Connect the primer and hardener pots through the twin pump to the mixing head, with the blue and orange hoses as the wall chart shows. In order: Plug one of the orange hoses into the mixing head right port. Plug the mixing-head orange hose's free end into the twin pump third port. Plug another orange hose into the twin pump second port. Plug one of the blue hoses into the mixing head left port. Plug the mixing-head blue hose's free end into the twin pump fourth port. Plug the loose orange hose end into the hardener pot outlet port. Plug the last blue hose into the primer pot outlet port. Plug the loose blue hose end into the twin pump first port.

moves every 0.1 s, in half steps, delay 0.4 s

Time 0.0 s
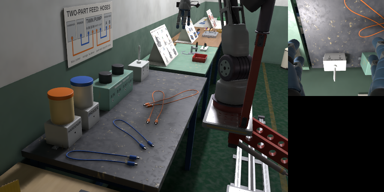C523 R565564682500600500465500406126t518426647i518574647m482574647r482426647e597493593

hold
R497504497500498500500t500504500i500496500m500496500r500504500
R493510490500496500500t500507500i500493500m500493500r500507500
R486520476500492500500t500510500i500490500m500490500r500510500
R479532464500486500500t500510500i500490500m500490500r500510500
R471544452500482500500t500509500i500490500m500490500r500511500
R465552445500478500500t500507500i500489500m500489500r500511500
R461556439500476500500t500505500i500489500m500489500r500511500
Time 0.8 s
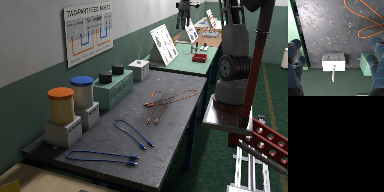C523 R563566680500600500468500405117t518433647i518567647m482567647r482433647e597493592

R459560436500476500500t500505500i500489500m500489500r500511500
R459560434500476500500t500506500i500489500m500489500r500511500
R461560435499474502500t500507500i500489500m500489500r500511500
R461558435499474502500t500508500i500489500m500489500r500511500
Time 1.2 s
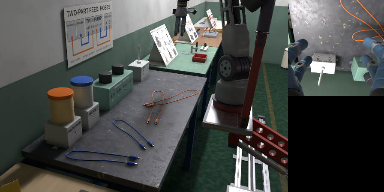C523 R556578667500600500485500401092t518444647i518552647m482552647r482448647e596491586

R461558435500476500500t500509500i500489500m500489500r500511500
R461560435500476500500t500509500i500488500m500488500r500512500
R461560435499476502500t500509500i500488500m500488500r500512500
R460560436499474502500t500509500i500488500m500488500r500512500
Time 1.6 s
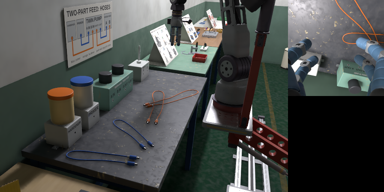C523 R548590654500600500502500400071t518452647i518540647m482540647r482461647e594490581

R460560436500474500500t500509500i500488500m500488500r500512500
R460560436500476500500t500510500i500492500m500492500r500506500
R461560435500476500500t500511500i500494500m500494500r500506500
R461560435499476502500t500512499i500495499m500495499r500505499
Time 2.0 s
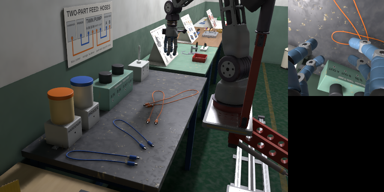C523 R540603641500600500520500402046t518464647i518526647m482526647r482474647e591489579

R463560435499474502500t500512500
R463560435499474502500t500504499i500492498m500492498r500508498
R461560435500476500500t500511496i500481493m500481493r500519493
R460558436500476500500t500502500i500501501m500501501r500499501
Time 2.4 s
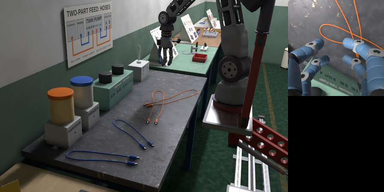C523 R532615627500600500537500407025t518477647i518518647m482518647r482482647e586491578

R461558439500476500500t500506499i500496499m500496499r500504499
R467558446497480501500t500497502i500511503m500510503r500490503
R473558453497484501500
R479556464499490502500i500506502
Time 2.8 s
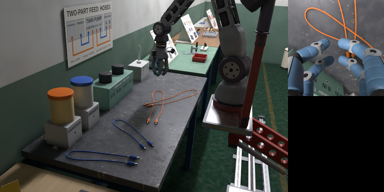C523 R524627614500600501553500415007t518485645i518509644m482509644r482491644e577493578

R485556474500494500500
R493552482
R497546488
R498532490
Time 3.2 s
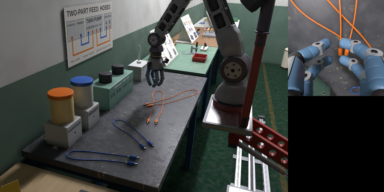C523 R519638606500600500561500421017t518483646i518516646m482516646r482484646e567498579

R496522494
R497512497
hold
hold
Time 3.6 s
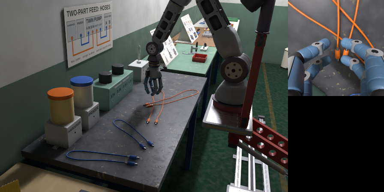C523 R518647603501600500562499421018t518483646i518517647m482517646r482483646e559502581

hold
R502504501
R501508503
R501516503
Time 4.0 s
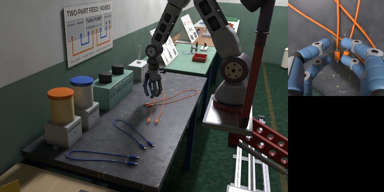C523 R518649602501600500562499421018t518483646i518517647m482517646r482483646e558503582

R499524502
R499530502
R499532502
R502530501
R502526501
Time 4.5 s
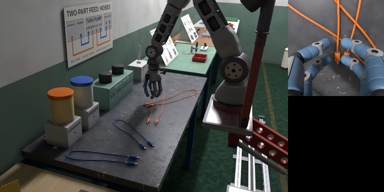C523 R518652603501600500562499421018t518483646i518517647m482517646r482483646e556505583

R500518500
R497514501
R500510500
R500506500
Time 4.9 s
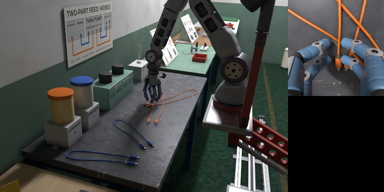C523 R518658603501600500562499421018t518483646i518517647m482517646r482483646e552508585

hold
hold
hold
R499502497
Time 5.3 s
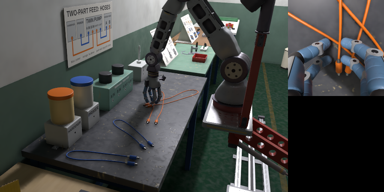C523 R518660603501600500562499421018t518483646i518517647m482517646r482483646e550510586

R498502495
R497502492
R495502491
R493502490i500502499
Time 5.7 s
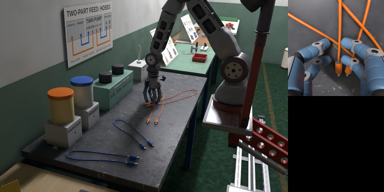C523 R518660603501600500562499421017t518483646i518517647m482517646r482483646e550510586

R493502490
R491502491i500502500
R491502491i500500501
R492502492
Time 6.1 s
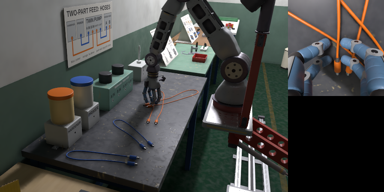C523 R517660601501600500562499421017t518483646i518516647m482517646r482483646e549510585

R495502496r500499501
R496502498m500501501
R498502499
hold
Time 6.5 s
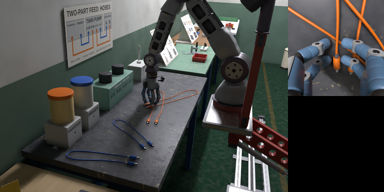C523 R515660599501600500562500421018t518483646i518517646m482517646r482483646e548510584

hold
Rt500502500i500498500m500498500r500502500
Rt500504500i500495500m500495500r500505500
Rt500504500
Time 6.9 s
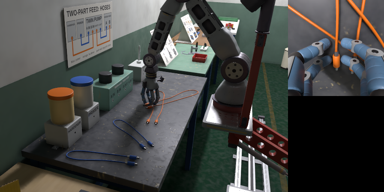C523 R515660599501600500562500421017t518483646i518517647m482517647r482483646e548510584

Rt500501499i500497499m500498499r500502499
Rt500508497i500488495m500487495r500513495
Rt500515493i500478489m500477489r500523489
Rt500521490i500471484m500468483r500532483
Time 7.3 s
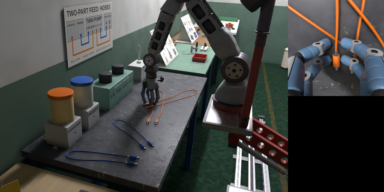C523 R515660599500600500562500421013t518486646i518514647m482515647r482485647e548510583

Rt500519490i500472483m500467481r500533481
Rt500517491i500475485m500470483r500530483
Rt500515492i500477487m500472485r500528485
Rt500514493i500479489m500474487r500526487
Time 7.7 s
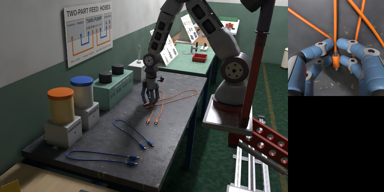C523 R515660599500600500562500421001t518491645i518508644m482512646r482488646e548510584

Rt500513494i500480490m500475488r500524488
Ri500481490m500476488
R500500500t500512495i500482491m500477489r500523489
R500496500t500511495m500478490r500522490
R500492500i500483492r500521490
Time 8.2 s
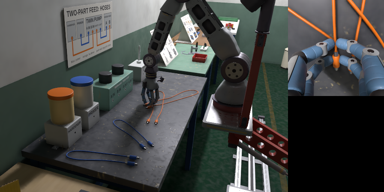C523 R515660599501600500562499421001t518491645i518508645m482512646r482488646e548510584

R500486500t500510495i500484492m500480491r500520491
R501478503500502500500t500509496i500485493r500519492
R503470508499508502500i500487494m500482493r500518493
R504464515499514502500t500507497i500488495m500484494r500516494
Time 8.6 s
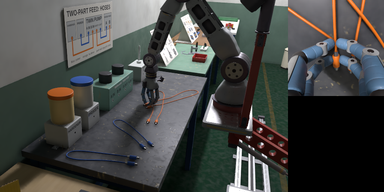C523 R515659599501600500562499421001t518491645i518508645m482513646r482488646e549510583

R508460521500524500500
R507456527501530498500i500489495r500515493
R510454533501534498500t500506498i500490496m500486494r500514494
R511454535500538500500t500505498i500491496m500487495r500513495
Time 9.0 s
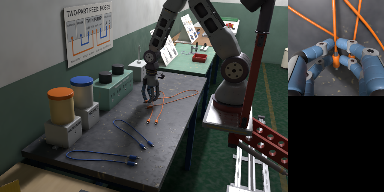C523 R515653601500600499556500417001t518491645i518508645m482513647r482487647e553506583

R510454537500540500500i500492497
R510458537500538500500t500504498i500493497m500488496r500511496
R510462533500532500500i500494497m500489496
R508468526500526500500t500503499i500495498m500490497r500510497
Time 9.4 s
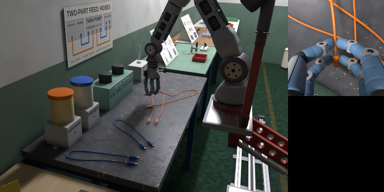C523 R517643608500600500533500406002t518491645i518508645m482513647r482487647e561502582

R505478518501520498500
R504486511501512498500m500491496r500509496
R500494504t500502500i500496499m500492497r500509497
Ri500497499m500493497r500507497
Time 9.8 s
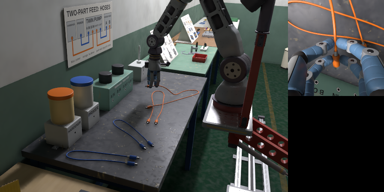C523 R519637613500600500514500401002t518491645i518508645m482513647r482487647e567498583

Rt500501500i500498499m500494498r500506498
Ri500499499
R499500502500502500500t500499500i500499500m500495499r500505499
R494500508500504500500m500496499
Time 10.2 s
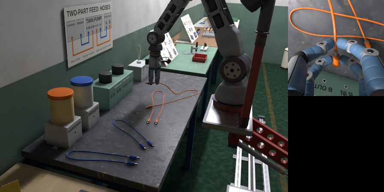C523 R519635615500600500508500400002t518491646i518509646m482513647r482487647e568498583

R488502517500510500500i500499500r500504499
R478504530500518500500i500501500
R469506541500524500500m500496499
R459508552500530500500
R458508556502534501500t500499500i500502500m500498499r500503498
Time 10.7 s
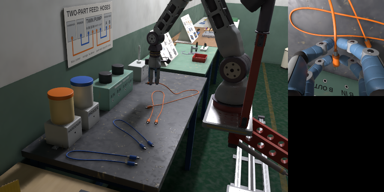C523 R518635616501600500506500400003t518490646i518509646m482513647r482486648e567499584

R459508554502532501500
R467506544500526500500r500504498
R477506531500518500500m500496499
R485502519499512502500r500505499
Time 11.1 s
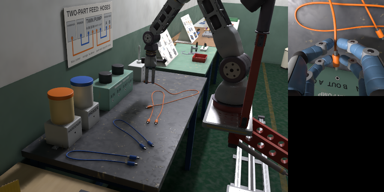C523 R512636625501600500488500401004t518490646i518510646m482513648r482486648e562503589

Rm500495498
hold
Rr500506498
Rm500494498
